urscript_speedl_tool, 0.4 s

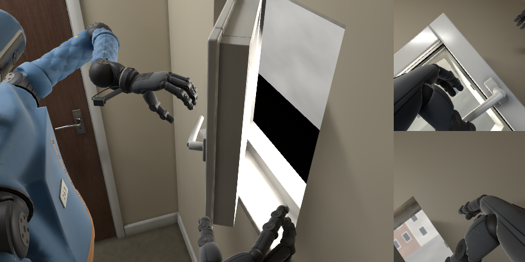R 66 409 337, 23 10 97, 93 -30 -19, 96, tips 17 -13 122, 29 106 124, 6 107 125, -18 107 121. L -44 468 735, 68 71 -19, -67 71 22, 62, tips 17 -6 123, 27 -84 125, 6 -84 124, -16 -84 121. Camera 2060, 0 59 81, 100 0 0

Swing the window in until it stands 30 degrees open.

speedl(in_tool([0.001, -0.001, 0.001, 0.00, 0.00, 0.00]), a=5) # right
rq_move(0) # right
set_thumb([0.000, 0.000, 0.000]) # right
set_index([0.000, 0.000, 0.000]) # right
set_middle([0.000, 0.000, 0.000]) # right
set_ring([0.000, 0.000, 0.000]) # right
speedl(in_tool([0.006, 0.012, -0.147, 0.01, 0.23, 0.25]), a=5) # left
rq_move(97) # left
set_thumb([0.000, -0.002, -0.001]) # left
set_index([0.000, 0.000, 0.000]) # left
set_middle([0.000, 0.000, 0.000]) # left
set_ring([0.000, 0.000, 0.000]) # left
